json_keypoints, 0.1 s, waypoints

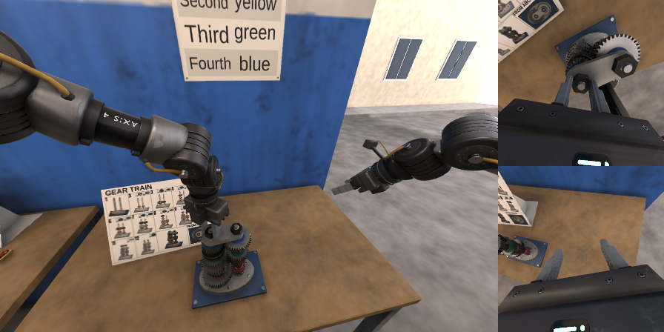R 511 -411 1116, 59 26 -76, 40 -92 0, 70. L 478 29 1042, -1 1 -100, -63 -78 0, 31. Base. Head -11 30. Camera 138 -17 1450, 85 -17 -50, -20 -98 0
{"right": {"points": [439.6, -441.9, 1208.1, 492.6, -369.7, 1116.3, 528.6, -452.7, 1116.4]}, "left": {"points": [479.0, 27.9, 1162.5, 462.3, 8.5, 1042.5, 494.4, 48.6, 1042.5]}, "base": [0.0, 0.0, 0.000], "head": [-0.199, 0.522]}

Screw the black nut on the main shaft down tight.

{"right": {"points": [441.0, -443.0, 1207.1, 494.2, -371.0, 1115.2, 529.8, -454.1, 1115.2]}, "left": {"points": [480.3, 26.3, 1162.5, 463.5, 26.6, 1042.5, 496.3, 25.8, 1042.4]}, "base": [0.7, 0.0, 0.000], "head": [-0.200, 0.525]}
